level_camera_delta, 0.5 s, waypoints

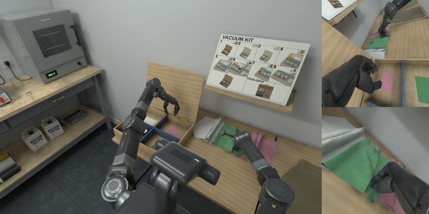R 418 886 716, 0 100 1, 53 0 85, 0, tips 14 39 126, 17 52 126, 7 44 65, -10 41 58, -21 41 52. L 26 726 886, -1 98 -18, -100 -1 2, 31, tips 15 -23 124, 21 -70 125, 4 -70 125, -12 -70 121, -27 -72 109. Base. Camera 903, -3 60 80, 100 6 0

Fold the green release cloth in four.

R500495499500500500501t505539480i508464479m500501498r499502498l500501499 L501500501500500500501t500501500i500500500r500500500l500500500 B500500500
